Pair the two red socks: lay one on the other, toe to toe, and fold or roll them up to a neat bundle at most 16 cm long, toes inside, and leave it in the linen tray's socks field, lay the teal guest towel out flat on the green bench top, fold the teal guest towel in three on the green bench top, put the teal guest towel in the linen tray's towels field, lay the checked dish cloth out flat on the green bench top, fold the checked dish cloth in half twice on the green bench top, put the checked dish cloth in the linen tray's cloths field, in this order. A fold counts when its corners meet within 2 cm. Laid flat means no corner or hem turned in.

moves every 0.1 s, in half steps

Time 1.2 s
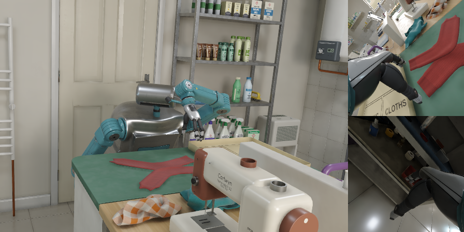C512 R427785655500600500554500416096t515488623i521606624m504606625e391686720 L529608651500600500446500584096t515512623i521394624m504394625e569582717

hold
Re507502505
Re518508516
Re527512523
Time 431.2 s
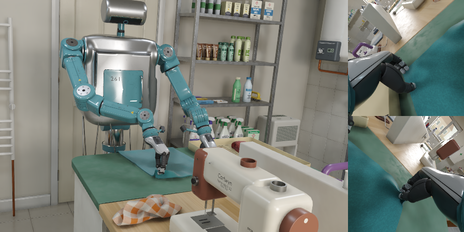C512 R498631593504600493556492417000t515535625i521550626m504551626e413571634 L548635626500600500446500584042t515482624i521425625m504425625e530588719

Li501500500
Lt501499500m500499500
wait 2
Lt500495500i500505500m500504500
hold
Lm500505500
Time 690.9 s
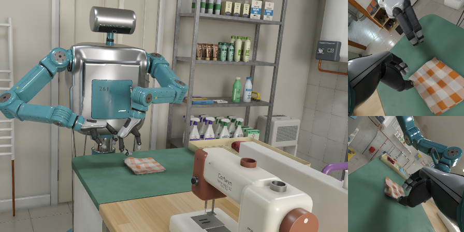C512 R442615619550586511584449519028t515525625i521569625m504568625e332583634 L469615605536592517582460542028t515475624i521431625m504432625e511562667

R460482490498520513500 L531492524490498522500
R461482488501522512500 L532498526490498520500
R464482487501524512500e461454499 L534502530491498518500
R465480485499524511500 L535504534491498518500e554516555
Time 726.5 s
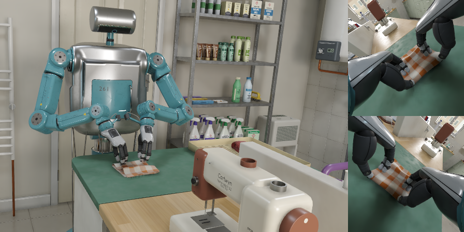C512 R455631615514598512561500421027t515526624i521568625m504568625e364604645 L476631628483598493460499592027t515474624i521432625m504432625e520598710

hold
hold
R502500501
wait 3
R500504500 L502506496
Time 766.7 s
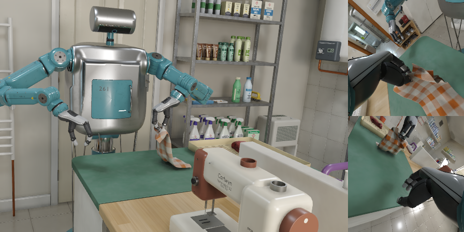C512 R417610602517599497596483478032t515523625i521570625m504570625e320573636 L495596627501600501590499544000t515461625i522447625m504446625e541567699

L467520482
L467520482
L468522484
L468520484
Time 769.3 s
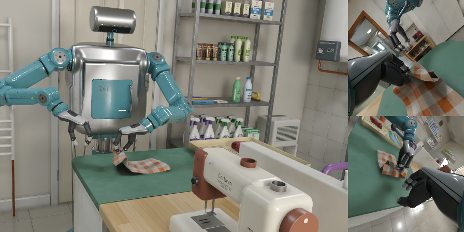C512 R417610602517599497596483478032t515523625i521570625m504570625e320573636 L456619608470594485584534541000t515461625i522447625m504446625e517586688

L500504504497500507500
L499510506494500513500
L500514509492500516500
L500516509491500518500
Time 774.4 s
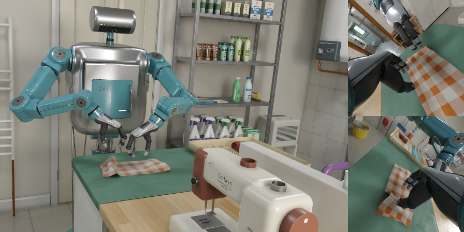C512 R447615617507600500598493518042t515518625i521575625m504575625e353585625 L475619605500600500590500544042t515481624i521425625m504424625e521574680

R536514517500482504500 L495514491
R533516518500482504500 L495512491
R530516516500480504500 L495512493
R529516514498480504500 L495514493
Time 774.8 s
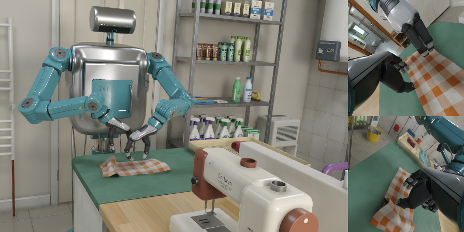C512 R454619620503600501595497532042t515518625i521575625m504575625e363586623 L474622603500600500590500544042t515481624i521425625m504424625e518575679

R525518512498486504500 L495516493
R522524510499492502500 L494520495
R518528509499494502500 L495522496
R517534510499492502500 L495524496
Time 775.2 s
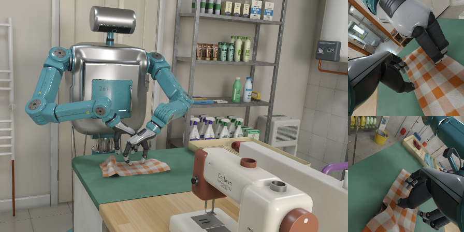C512 R459624623501600500592499540042t515518625i521575625m504575625e369587624 L473626602500600500590500544042t515481624i521425625m504424625e516576678

R516538508499492502500 L495526496
R513538506500494500500 L498526495
R505524503 L499516497
hold
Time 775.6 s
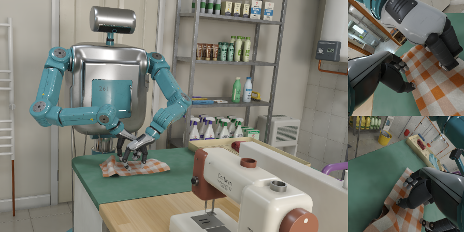C512 R462631624500600500590500544042t515518625i521575625m504575625e372589625 L472631601500600500590500544042t515481624i521425625m504424625e514578677

L500500500
hold
R500502500 L502500501
R498508499 L500504504
R497512501 L502510510502500501500
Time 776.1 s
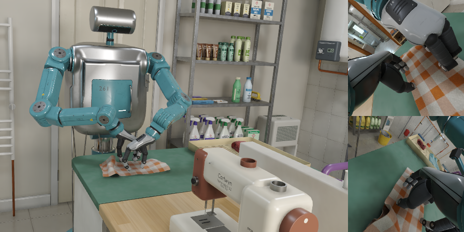C512 R462631624500600500590500544042t515518625i521575625m504575625e372589626 L472632602500600500590500544042t515481624i521425625m504424625e514578678

R496516500 L501514512
R496516500 L503512508
L501508503
R500502500499498502500
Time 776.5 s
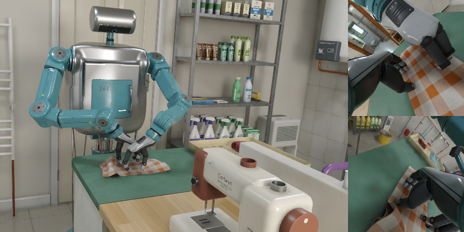C512 R461634624500600500590500544042t515518625i521575625m504575625e371590626 L472634603500600500590500544042t515481624i521425625m504424625e514579679

hold
R500500500500500500500
hold
R500502500 L500502500
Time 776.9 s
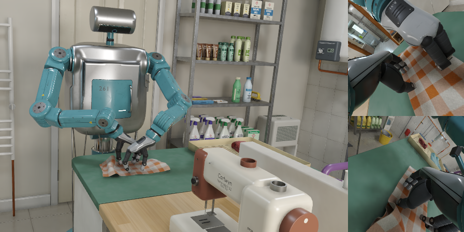C512 R461634624500600500590500544042t515518625i521575625m504575625e371590626 L472634603500600500590500544042t515481624i521425625m504424625e514579679

R500506500 L500506500
R500508500 L500508500
R500510500 L500508500
Ri500501500 L500508500
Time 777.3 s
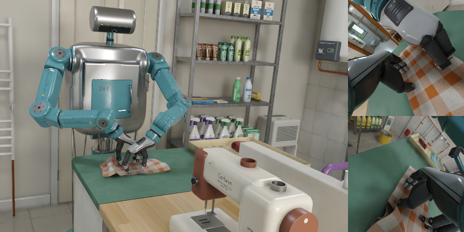C512 R461635624500600500590500544042t515518625i521574625m504575625e372590627 L472635603500600500590500544042t515482624i521425625m504425625e514579679

Rt501501500 L502510501
L502510501
R498508499 Lm500500501
Ri500502501
Rt501502500
Li500499501m501499501
hold
Rt501504500i500497500m500498500 Lt500497500i500501500m500502500
Rt500506500i500495500m500495500 Lt500495500i500506500m500505500
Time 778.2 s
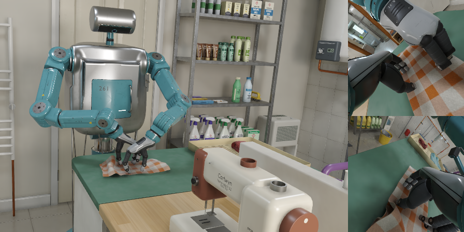C512 R461635624500600500590500544041t515518625i521574626m504575625e372590626 L472635603499600500590501544041t515482624i521426626m504425625e514580679

Ri500494500
Rt500505500i500494500m500495500 Lt500495500m500505500
Rt500505500i500494500m500495500 Lt500495500i500506500m500505500
Rt500505500i500494500m500495500 Li500506500m500505500
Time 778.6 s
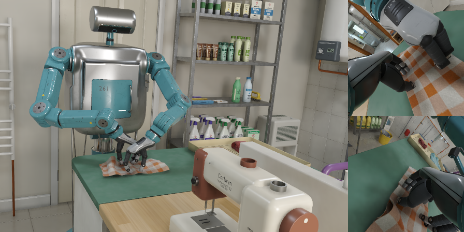C512 R461635624501600500590500544031t515523625i521569626m504569625e372590627 L472635603499600500590501544032t515478624i521431626m504431625e514580679

Rt500505500i500493500m500495500 L504508502t500495500i500506500m500505500
Rt500506500i500493500m500495500 L504510502t500495500i500507500m500505500
Rt500506499i500493499m500495500 Lt500494500i500507500m500505500
Rt500506499i500493499m500495500 Lt500494500i500508499m500505500
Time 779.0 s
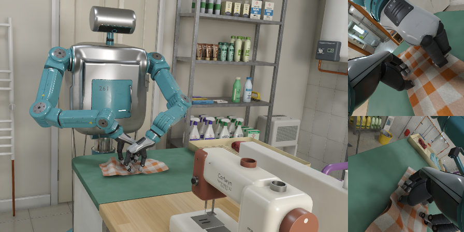C512 R461635624501600500590500544019t515528625i521562626m504563625e372590627 L472635603499600500590501544023t515474625i521436626m504436626e514580679

R498508499t500505500i500493500m500495500 L504510502t500494500i500509499m500505500
R498508499i500495500m500495500 Lt500494500i500508499m500506500
Rt500504500i500494500m500495500 Lt500493500i500506500m500506500
Rt500506500i500494500m500495500 Lt500492499i500506500m500506500
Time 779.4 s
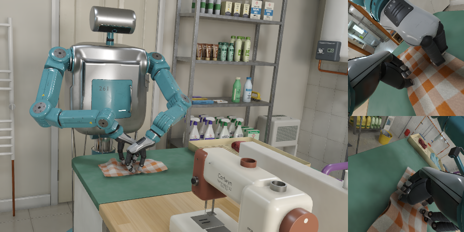C512 R461635624500600500590500544010t515531625i521555626m504557625e372590626 L472635603499600500590501544012t515471625i521445626m504442626e514579679

Rt500507500i500494500m500495500 Lt500497499i500506500m500506500
Rt500507500i500493499m500495500 Li500507499m500506500
Rt500504499i500498499m500495500 L504508502i500506498m500506499
Rm500494499 Lm500506500
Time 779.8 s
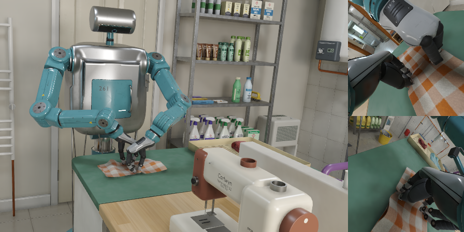C512 R461634624501600500590500544004t515533626i521551626m504553626e372590626 L472635603499600500590501544004t516469625i521451625m504448626e514580679

Rt501509498i500497499m500498499 L504510502t500493498m500501499
Rt501514497i500495498m500498498 Lt500488497i499505498m500501498
Rt502518495i499493497m500497497 Lt501482494i499509496m500503497
Rt502519495i499492497 Lt501482495
Li498510496
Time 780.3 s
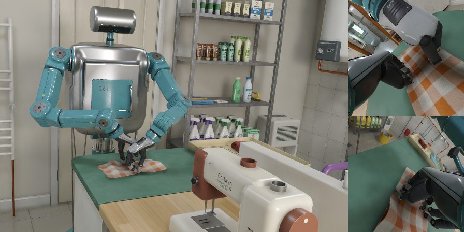C512 R461635624500600500590500544002t514533626i521549625m504552625e372590626 L472635603500600500590500544000t515466624i522452625m504450624e514580679

hold
Rm501495498
Lt502483494i499511495
hold
R497508501 L503508499
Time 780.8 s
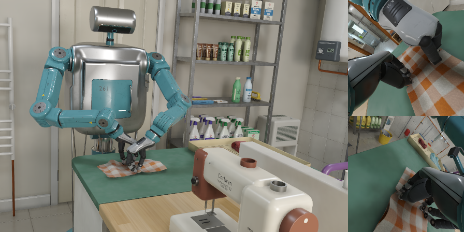C512 R461634624500600500590500544002t515534626i521550625m504553626e372590626 L472635603500600500590500544000t515466624i521452625m504450624e514580679

R497500501 L503500499m500504498
R497492501 L500490500
R499486502 L500482500
R501480503 L500478500m501505498
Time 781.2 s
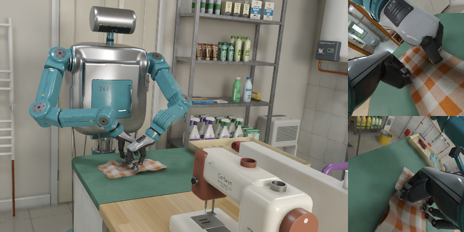C512 R461632624500600500590500544002t515534626i521550625m504553626e372589626 L472632604500600501590500544000t515466624i521452625m504449624e515579679

R502478501 L500476500498500499500
R503478499 L500476500
R502480501502500501500 L500478500
R502482501 L500480500
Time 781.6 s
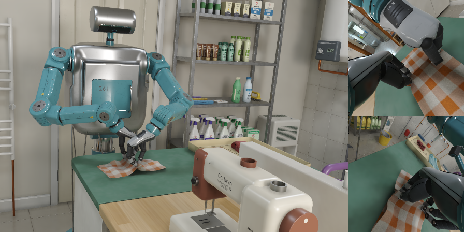C512 R462628624500600500590500544002t515534626i521550625m504553626e372588625 L472627604500600500590500544000t515466624i521453625m505449625e516578679

L500488500
R500496500
hold
hold
hold
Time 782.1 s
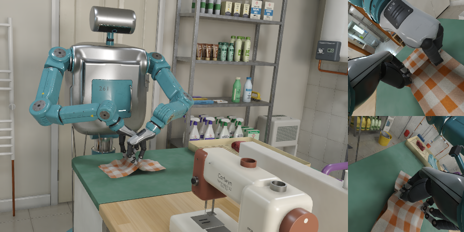C512 R462627624500600501590500544002t515534626i521550625m504553626e372587624 L472626604500600500590500544000t515466624i521453625m505449625e517577679

hold
hold
hold
hold
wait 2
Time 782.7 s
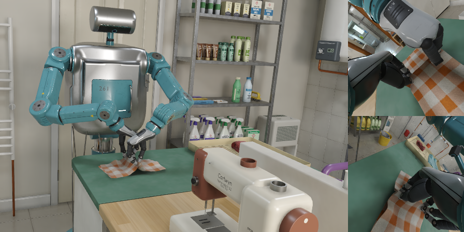C512 R462627624500600501590500544002t515534626i521550625m504553626e372587624 L472626604500600500590500544000t515466624i521453625m505449625e517577679

hold
hold
hold
hold
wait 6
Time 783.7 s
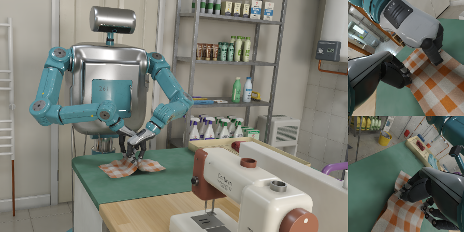C512 R462627624500600501590500544002t515534626i521550625m504553626e372587624 L472627604500600500590500544000t515466624i521453625m505449625e517577679

hold
hold
hold
hold
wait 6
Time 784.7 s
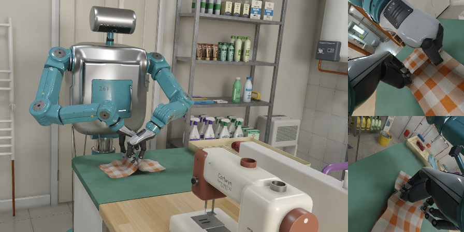C512 R462627624500600501590500544002t515534626i521550625m504553626e372587624 L472627604500600500590500544000t515466624i521453625m505450625e517577679

hold
hold
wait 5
R502480501 L500478500
R504460502 L500458500
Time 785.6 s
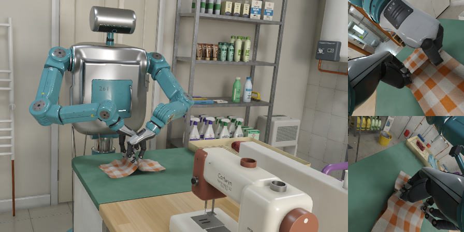C512 R462625624499600501590500544002t515534626i521550625m504553626e373587624 L472625604500600500590500544000t515466624i521453625m505450625e517577679

R503450504 L501450498
R501450503 L499452497
R502452501 L495454496
R500454500500500500500 L494454495
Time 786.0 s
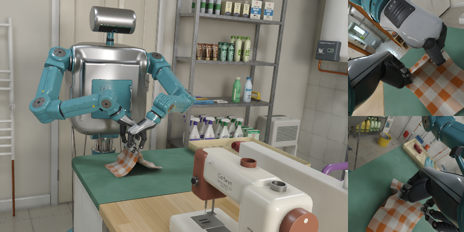C512 R462615625500600500590500544002t515534626i521550625m504552626e374583621 L472614603500600500590500544000t515465624i521453625m505450625e519573677

R498456499 L493456497
R496458498 L492458498499502502500
R496458500498500504500 L489460504497502505500
R494460504496500509500 L487460505497500507500
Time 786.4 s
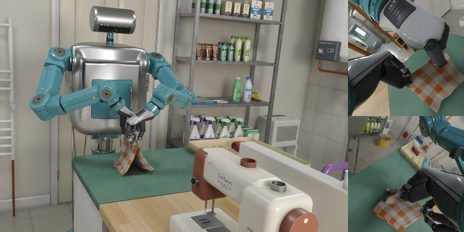C512 R461605624499600500590501544002t515534626i521550625m504552626e375580618 L470605603499600499590502543000t515465624i521453625m505450625e519570676

R490460506495500511500 L484458506496500509500
R483460507495500511500 L481458507495500511500
R476466508495500511500 L479464508495500511500
R471470510495500511500 L476470508495500511500
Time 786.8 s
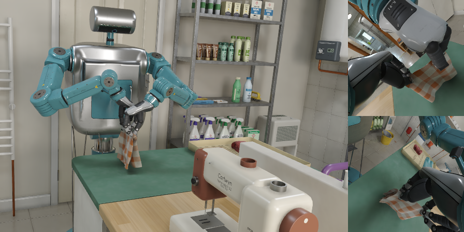C512 R459598626492600496590509544002t515534626i521550625m504552626e377575615 L466597604492600496590509543000t515465624i521453625m505450625e521569677

R469478509495500511500 L473480509495500511500e506504505
R470484508495500511500 L472488509495500511500
R474492508493500514500 L475494506495500515500
R477498507491500518500 L476498504491500518500
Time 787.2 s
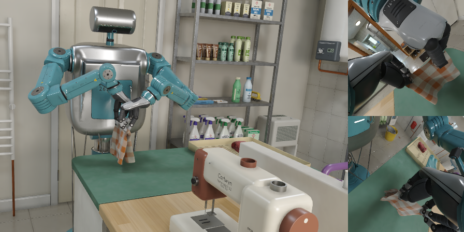C512 R451593628482598491588520543002t515534626i521550625m504552626e376571613 L459593606482598491588520543000t515465624i521453625m505450625e521571678

R477502507490500520500 L478502505490500520500
R476502504490500520500 L478502505490500520500
R475502501490500520500i499491497e505472489 L478504505490500520500
R475504501490500520500e502462486 L476506504490500520500
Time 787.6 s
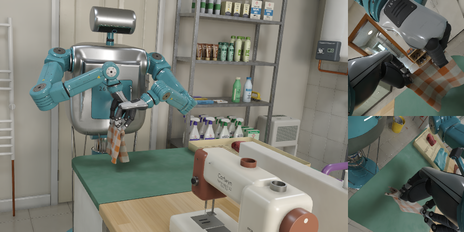C512 R445594628468594484584535541002t515534626i521550625m504552626e377567612 L454593607468594485584535541000t516466624i521453625m505450625e520578682

R474508503490500520500e501460485 L474506503490500520500
R471510504490500520500e500462487 L472504502488500521500
R470510503490500520500t501518494e499464488 L472506502489500519500
R470510503490500520500e501464489 L473508505490500520500
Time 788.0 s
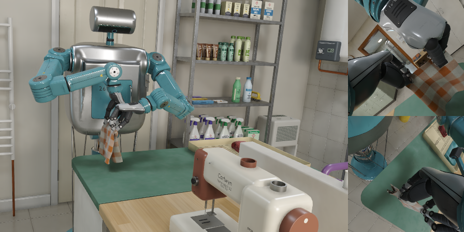C512 R439595629455586478578550538002t515534626i522550626m504552626e377559609 L448594607455587478578550538000t516466624i521453625m505450625e518585686

R471514501490500520500e503466490 L473510505490500520500
R472516502491500518500e503470493 L474512503491500518500
R483510503495500511500 L484508501495500511500
hold
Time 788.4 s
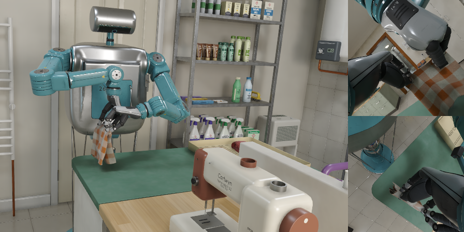C512 R433598629445579473571561534002t515534626i522550626m504552626e377553607 L442596608445579474571561535000t516466624i521453625m505450625e514591690

R500500500
hold
hold
hold
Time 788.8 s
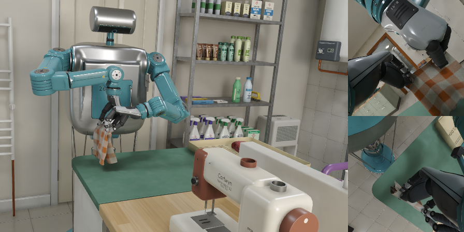C512 R433598629445579473571562534002t515534626i522550626m504552626e378553607 L442596608445579473571561535000t516466624i521453625m505450625e514591690

hold
L500500500
hold
hold
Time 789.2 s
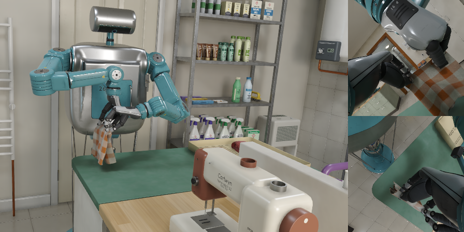C512 R433598629445579473571562534002t515534626i522550626m504552626e377553607 L442596608445579473571561535000t516466624i521453625m505450625e514591690

hold
hold
hold
hold
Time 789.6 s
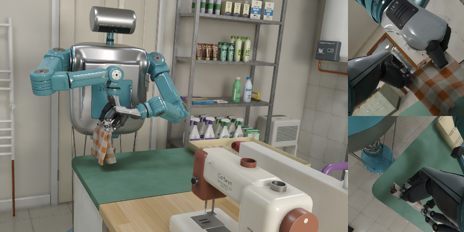C512 R433598629445579473571562534002t515534626i522550626m504552626e377553607 L442596608445579473571561535000t516466624i521453625m505450625e514591690

hold
hold
hold
hold
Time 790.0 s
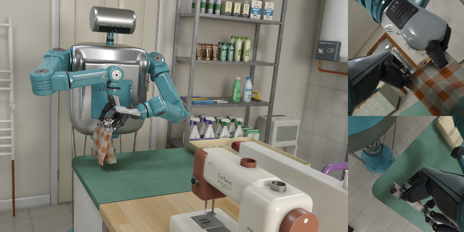C512 R433598629445579473571562534002t515534626i522550626m504552626e377553607 L442596608445579473571561535000t516466624i521453625m505450625e514591690

hold
hold
hold
hold
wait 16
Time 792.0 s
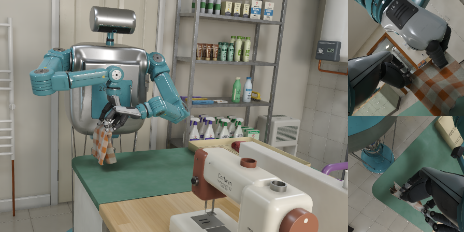C512 R433598629445579473571562534002t515534626i522550626m504552626e377553607 L442596608445579473571561535000t516465624i521453625m505450625e514591690

hold
hold
hold
hold
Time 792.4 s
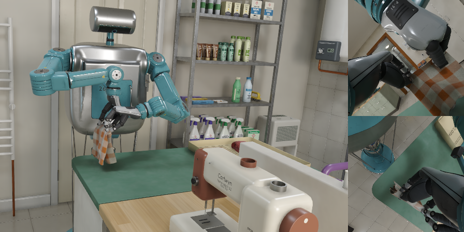C512 R433598629445579473571562534002t515534626i522550626m504552626e377553607 L442596608445579473571561535000t516465624i521453625m505450625e514591690

hold
hold
hold
hold
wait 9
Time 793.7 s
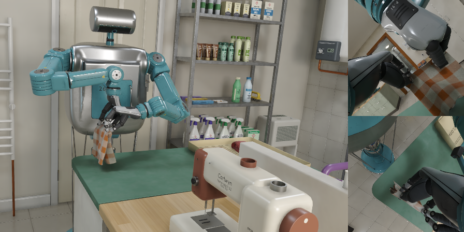C512 R433598629445579473571562534002t515534626i522550626m504552626e377553607 L442596608445579473571561535000t516465624i521453625m505450625e514591690

hold
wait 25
R498506499 L500504500493500510500
R498510499 L499510502489500519500
R497512501 L497514501490500522500
